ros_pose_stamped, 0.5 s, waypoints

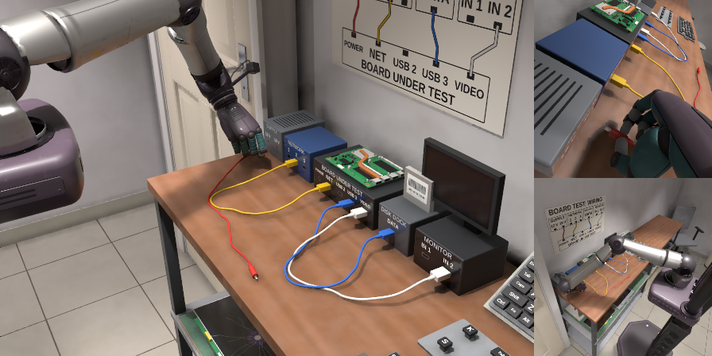R 584 267 24, 21 0 -98, 1 -100 0, 0, tips 19 35 106, 19 54 108, 7 45 62, -10 43 56, -22 42 51. Base. Camera 45 -872 637, 39 79 -47, 88 -47 -5
pose: {position: {x: 0.5835, y: 0.2667, z: 0.0237}, orientation: {x: -0.994, y: -0.006, z: -0.107, w: 0.001}}
gripper: {position: 0.0000}
thumb: {thumb_x: 0.0185, thumb_y: 0.0349, thumb_z: 0.1058}
index: {index_x: 0.0192, index_y: 0.0543, index_z: 0.1078}
middle: {middle_x: 0.0066, middle_y: 0.0453, middle_z: 0.0622}
ring: {ring_x: -0.0097, ring_y: 0.0434, ring_z: 0.0559}
little: {little_x: -0.0217, little_y: 0.0418, little_z: 0.0508}
base: {forward: 0.0000, left: 0.0000, turn_left: 0.000}

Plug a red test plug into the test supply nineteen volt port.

pose: {position: {x: 0.6029, y: 0.2656, z: 0.0242}, orientation: {x: -0.997, y: -0.014, z: -0.081, w: 0.005}}
thumb: {thumb_x: 0.0188, thumb_y: 0.0448, thumb_z: 0.1009}
index: {index_x: 0.0208, index_y: 0.0451, index_z: 0.1017}
ring: {ring_x: -0.0098, ring_y: 0.0434, ring_z: 0.0559}
little: {little_x: -0.0222, little_y: 0.0417, little_z: 0.0511}
base: {forward: -0.0002, left: 0.0000, turn_left: 0.000}
